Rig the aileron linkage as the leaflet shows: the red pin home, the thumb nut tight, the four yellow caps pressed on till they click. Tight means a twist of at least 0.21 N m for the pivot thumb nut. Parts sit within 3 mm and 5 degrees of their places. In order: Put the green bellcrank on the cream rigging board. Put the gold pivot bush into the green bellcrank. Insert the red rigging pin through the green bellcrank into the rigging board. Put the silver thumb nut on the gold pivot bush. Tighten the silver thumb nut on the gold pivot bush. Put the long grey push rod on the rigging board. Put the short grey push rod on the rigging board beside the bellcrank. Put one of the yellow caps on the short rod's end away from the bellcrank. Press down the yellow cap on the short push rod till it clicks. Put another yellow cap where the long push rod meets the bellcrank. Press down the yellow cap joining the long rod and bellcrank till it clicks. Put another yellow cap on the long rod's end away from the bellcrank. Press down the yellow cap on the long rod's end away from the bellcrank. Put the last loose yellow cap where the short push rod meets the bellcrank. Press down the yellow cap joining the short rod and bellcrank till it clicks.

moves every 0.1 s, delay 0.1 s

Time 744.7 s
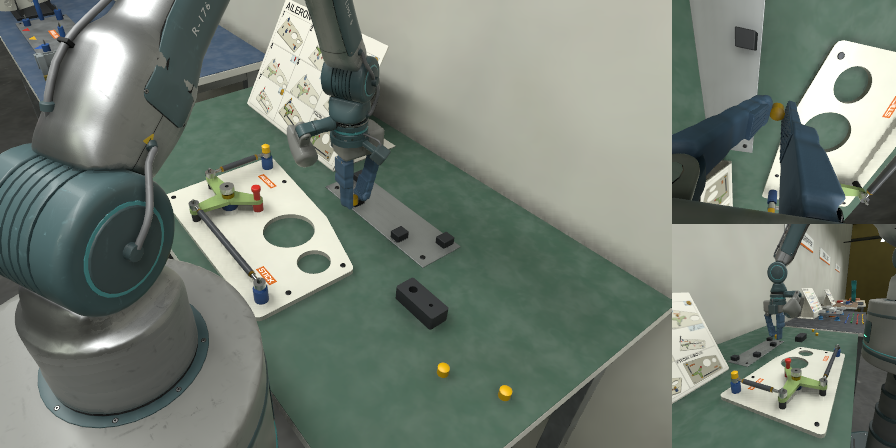C539 R500653453500600500413500450016e476507408

R441495503500497501500
R441494503500497501500
R442494503500497501500
R442494504500497501500
R442494504500498501500
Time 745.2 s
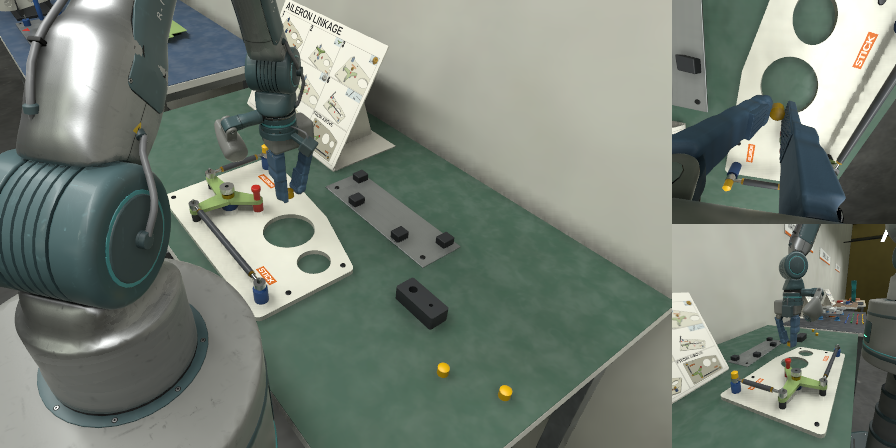C539 R469651455501600500416501445016e457503410

R442493504500498501500
R442494503500498501500
R443496503500498501500
R446498504500498501500
R454502503
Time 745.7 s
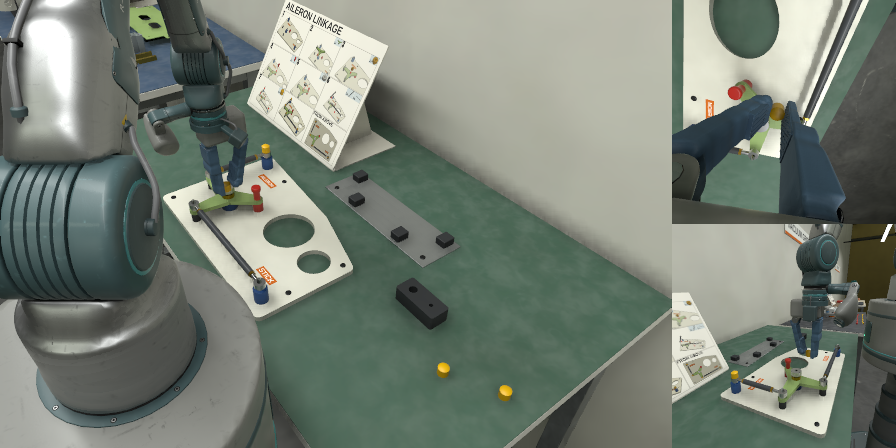C539 R436649458501600499419500442016e439502410

R464507502
R479511500
R492511500501500501500
R499506500
hold
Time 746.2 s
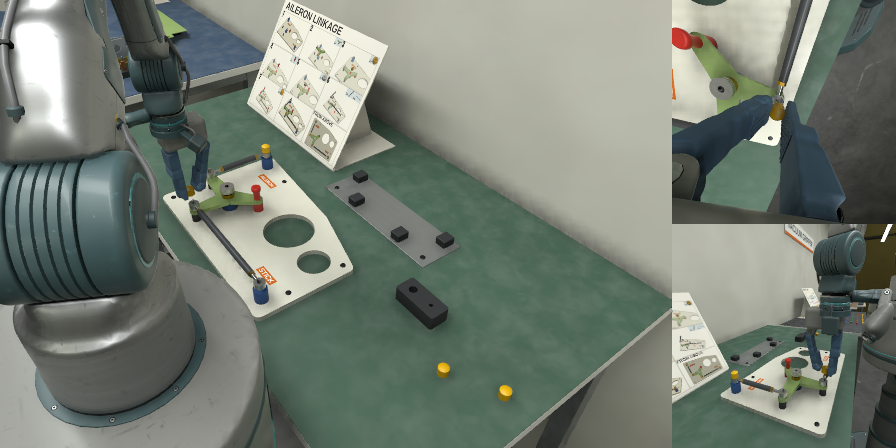C539 R426654458500600500419500441016e433506413

hold
hold
hold
R501499499
hold
hold
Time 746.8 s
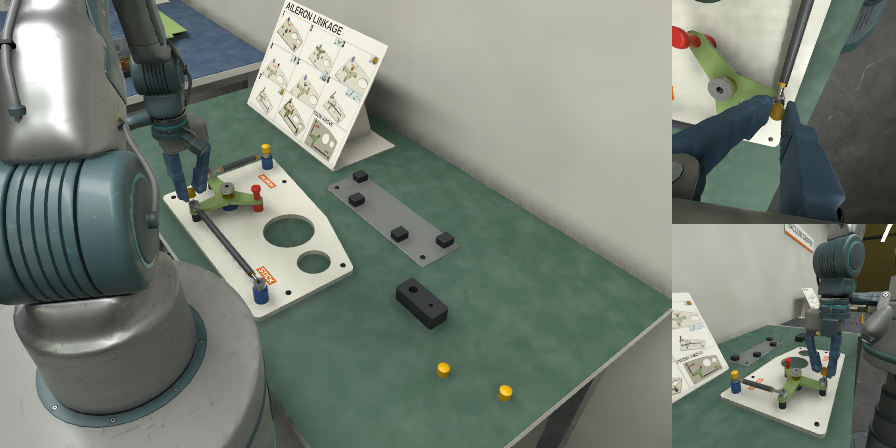C539 R426654459500600500419500441016e433506413

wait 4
R500500499
R500502499
R500504499
R500505499
R500505499
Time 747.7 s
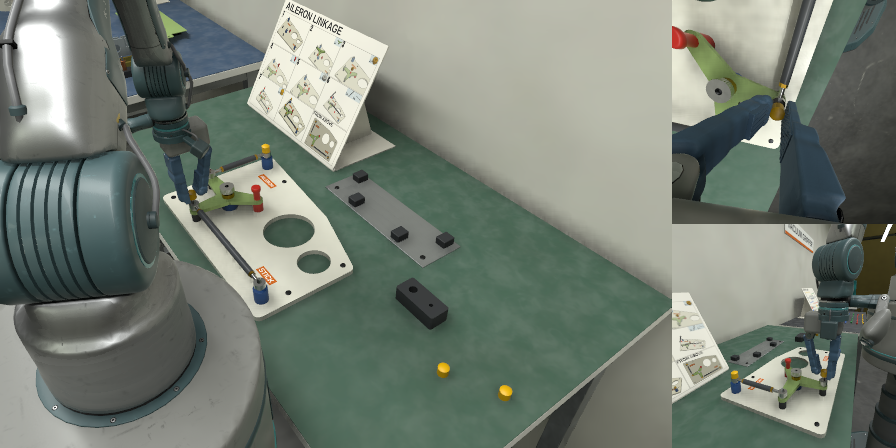C539 R426656459500600500419500441016e433507414

R500505498
hold
hold
hold
R500499499500500500515
R500499499500500500511
